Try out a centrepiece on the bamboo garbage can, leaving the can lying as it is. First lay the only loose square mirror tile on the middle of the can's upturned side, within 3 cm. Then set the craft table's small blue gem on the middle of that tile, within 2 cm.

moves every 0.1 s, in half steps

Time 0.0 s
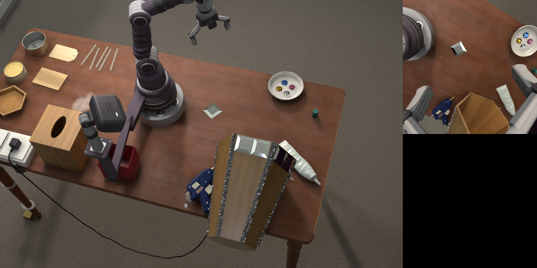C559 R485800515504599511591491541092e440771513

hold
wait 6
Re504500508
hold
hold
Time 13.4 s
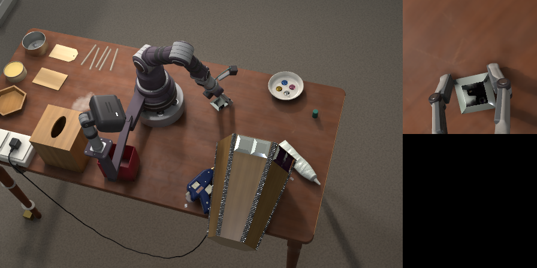C559 R491877516529592525567500425044e466788491

R539498580503460497500
R534498587503458497500
R529498594505458498500
R523498598505458498500
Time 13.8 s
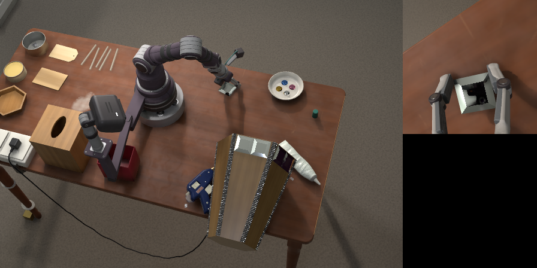C559 R497877532522591534583500445044e472791497

R516500600505458498500
R508500593505462498500
R502500582505468498500
R499500561503476497500
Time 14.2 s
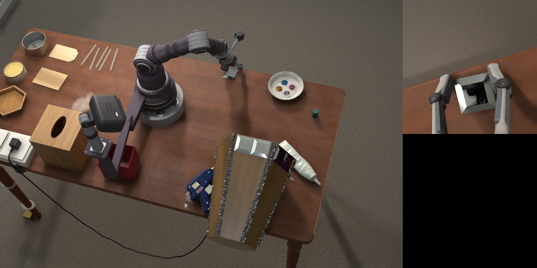C559 R499877548515590541593500465044e477794505

R498502540503484499500
R499504521
R501504509500498500507
hold
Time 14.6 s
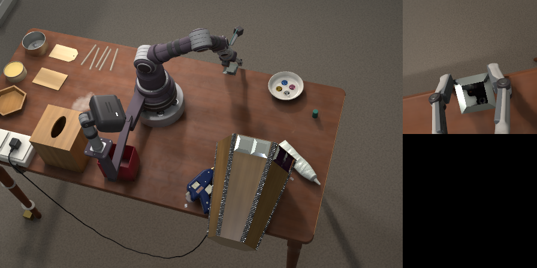C559 R499877552513590542595500469044e478796508

R500502500
hold
hold
hold
R500506500515500495500
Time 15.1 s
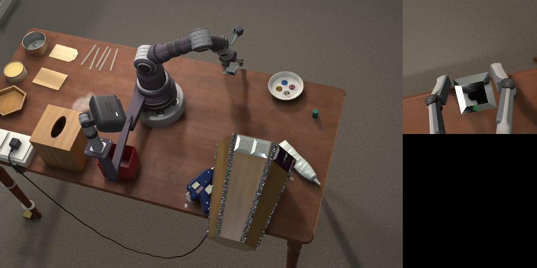C559 R499877552514590542595500469051e478796508

R499508497529500491491
R499506497527500491500
R501502498
hold
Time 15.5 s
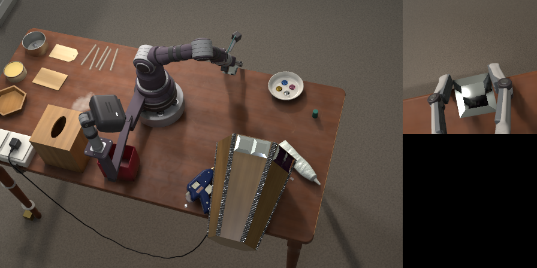C559 R498878551517583553595500469046e479799502

R501498498
R498486493
R495474485
R494478487
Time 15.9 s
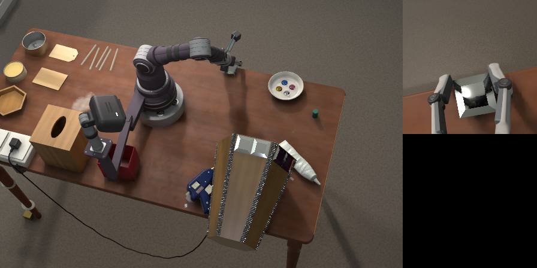C559 R498876550518583554595500469046e478797501

R496488492
hold
hold
hold
R500482494500502500500
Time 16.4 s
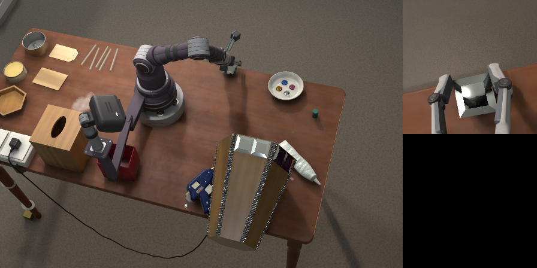C559 R498875549517583554595500469046e477796501

R501460485500506500500
R506426472500512500500
R512402462502520501500
R520390452504528501500
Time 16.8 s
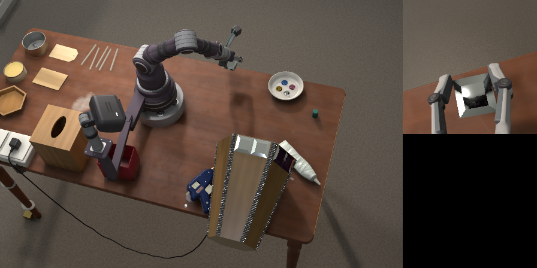C559 R499861544522582552592500461046e469786499

R527388444503534503500
R532394435503538503500
R539402429506542502500
R542412426506544502500
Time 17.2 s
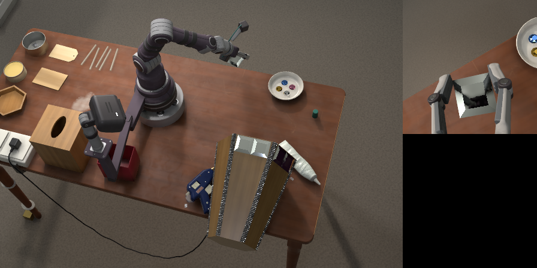C559 R505843532533581548580503440046e454776501

R543422424506546502500
R542432420506546500500
R541438417506546500500
R540444415506546500500
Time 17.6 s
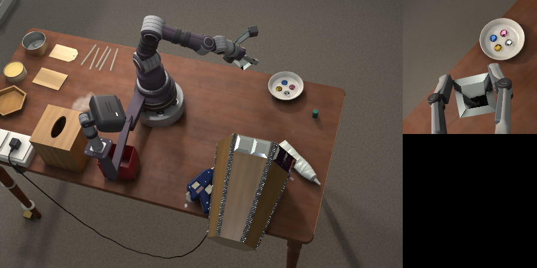C559 R512832520543580541563506423046e449774501

R536450413506546500500
R534456408507546498500
R530462407507546498500
R525466403505546498500
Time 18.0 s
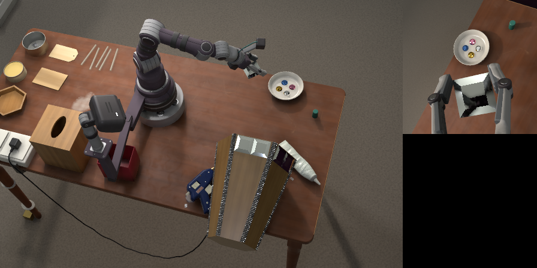C559 R518823502554579530537510407046e448774499

R522468399504548500500
R517472397505546498500
R514476394505546498500
R508480392505546498500
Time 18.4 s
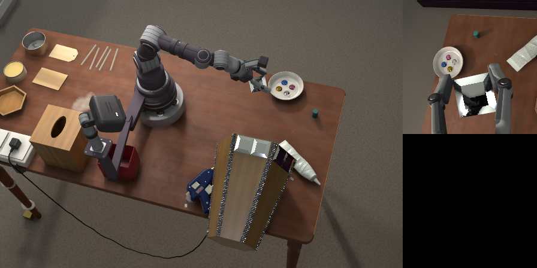C559 R521818484561577516510513401046e449776495

R502484390505546498500
R497486388505546498500
R491490386506546496500e497520463
R485494384506548496500e496522460
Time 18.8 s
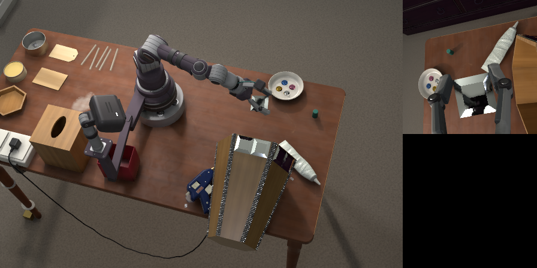C559 R521816464565576501482517403046e450779489

R479498384506548496500e495524462
R472504381503546497500e500526466
R465508381503546497500e504530465
R460516378503546497500
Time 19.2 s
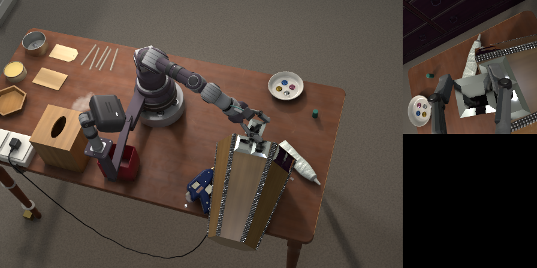C559 R516816443565575485456521413046e449784482

R454524381504546495500
R450534381503544497500
R450544388503542497500
R455556402501536496500
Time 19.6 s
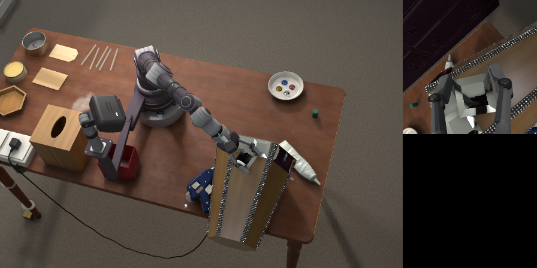C559 R507822422561574471436525428046e451792476

R464562423501528498500
R477556447500518500500
R488542470
R497524486
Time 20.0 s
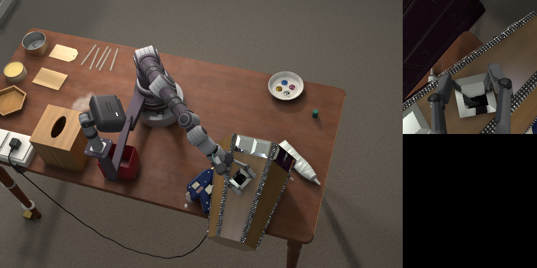C559 R503831413558573465429526435046e452799471

hold
hold
R500502500
hold
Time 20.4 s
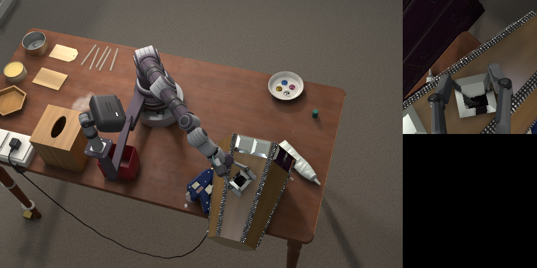C559 R503832413558573465429525435046e452800471

hold
R502506501
R502510501499502497500
R504514500
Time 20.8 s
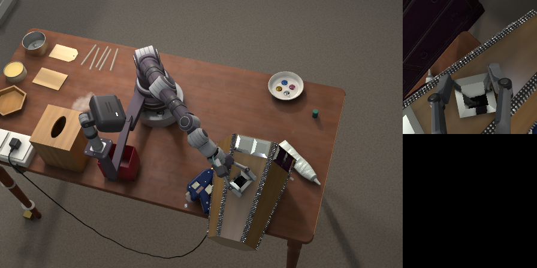C559 R503833413558573464428526435046e452800471

R504516500
R506516502
R504514501
R503512503
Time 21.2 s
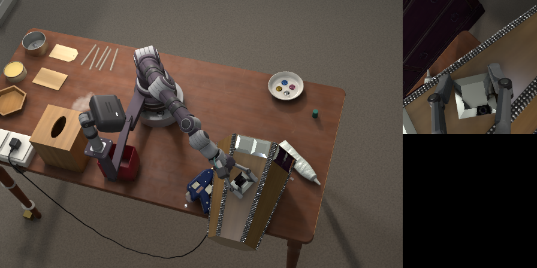C559 R504836413559573464428526435046e451800471

R502510501
R501508503
R500504500
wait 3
R500500500
hold
hold
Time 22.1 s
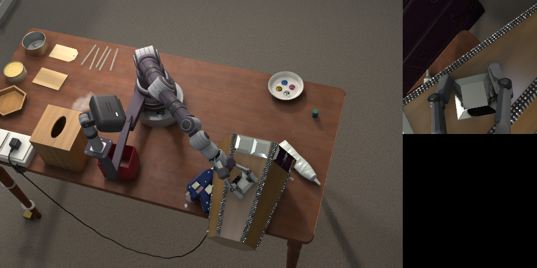C559 R504837413559573464428526435046e451800471

hold
R500500500500500500514
R500500500500500500507
hold
hold
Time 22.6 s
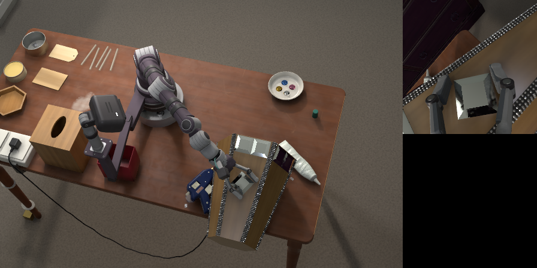C559 R504837413559573464428526435053e451800471

hold
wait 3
R502484505500498500500
R510464512499494502500
R529440532499486502500
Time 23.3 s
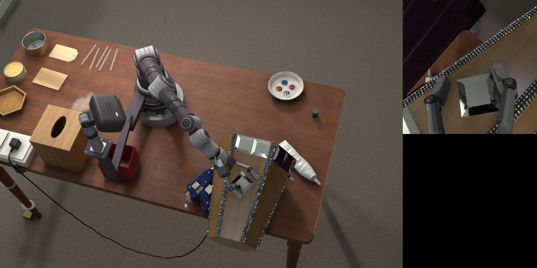C559 R505834414559573465429525434053e452800471

R549424552497478503500
R565428573495470502500
R574438587495462502471
R577454597495458502500
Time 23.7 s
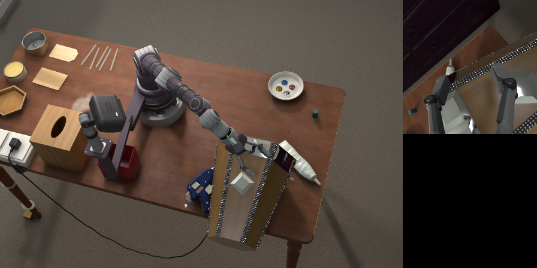C559 R515822426563573473440522423053e457796476

R577468603495456502500
R573480608493454502500
R569488613493454502500
R564496615493454502500
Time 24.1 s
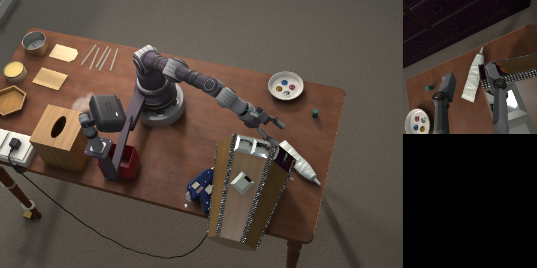C559 R528817444567573487463518409034e462793481

R559502618493454502500
R552510619493452502500
R545516621494452500500
R538522623494454500500
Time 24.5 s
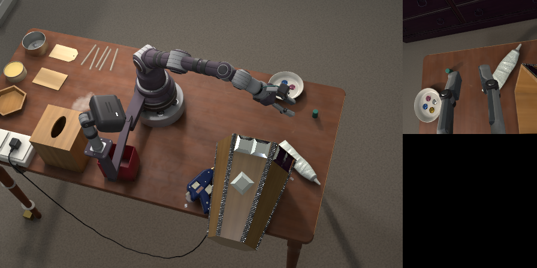C559 R538818465567574503490513401024e464790486

R531528624492454499500
R525534624492454499500
R520542625492454499500
R514550624494454500500
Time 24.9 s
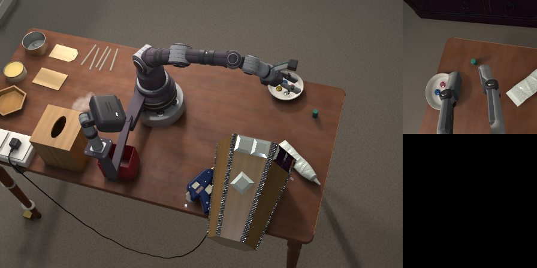C559 R543824487565574517518508402024e466788490

R506558622494454500500
R499568617494456498500
R495576611494458498500
R492586602494462498500
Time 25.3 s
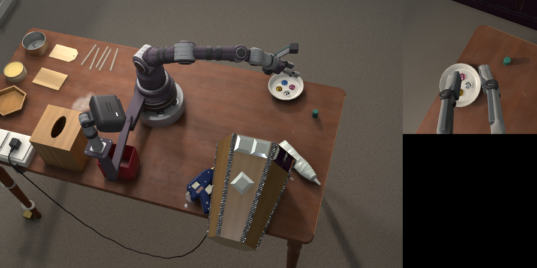C559 R543835508559575531543503410024e469790492

R489596592496464499500
R488606579496470499500
R487614565496474499500
R490612545498482499500
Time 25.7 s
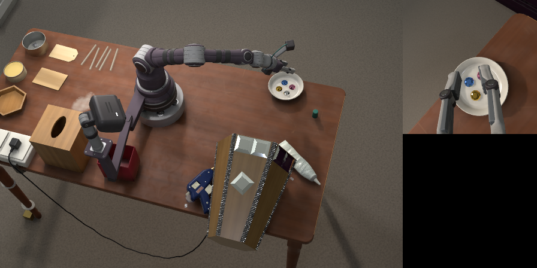C559 R542853523552575540560500420024e475797495

R491604529498488499500
R494578515
R495554507
R497528501
